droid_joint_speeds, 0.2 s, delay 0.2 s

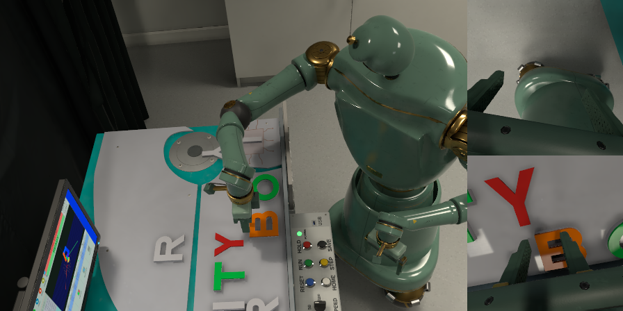R joints 95 20 -66 79 126 -136 -29, 606 -114 871, 0 0 -100, -71 -71 0, 42. L joints -4 14 -30 118 39 -115 71, 282 146 537, 0 0 -100, 0 -100 0, 110. Torso joints 175. Camera 1076 525 2056, -39 -53 -75, -71 69 -12

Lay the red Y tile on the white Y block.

[0.02, -0.29, 0.21, -0.78, -0.46, 0.14, -0.65, 0.62, 0.00, 0.00, 0.00, 0.00, 0.00, 0.00, 0.00, 0.00, 0.000]
